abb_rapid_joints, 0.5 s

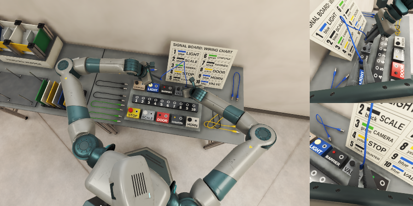R joints 96 24 -110 101 -115 43 -134, 695 20 89, 42 41 -81, 70 -71 0, 13. L joints 87 56 -79 123 -101 66 -156, 604 177 204, 40 -41 -82, -71 -70 0, 12. Torso joints 713. Base. Camera 150 -53 1157, 30 17 -94, 50 -87 0
T_ROB_R: MoveAbsJ [95.6,24.5,-110.1,101.3,-114.8,42.8,-134.3], vmax, fine, tool0;
T_ROB_R: g_MoveTo 12.7;
T_ROB_L: MoveAbsJ [87.0,55.8,-79.3,123.3,-101.0,65.5,-155.8], vmax, fine, tool0;
T_ROB_L: g_MoveTo 12.4;
Set_torso [713.3];
Set_base [0.0,0.0,0.0];

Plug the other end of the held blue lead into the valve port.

T_ROB_R: MoveAbsJ [93.9,24.0,-110.4,100.2,-116.5,42.1,-133.9], vmax, fine, tool0;
T_ROB_R: g_MoveTo 0.4;
T_ROB_L: g_MoveTo 0.3;
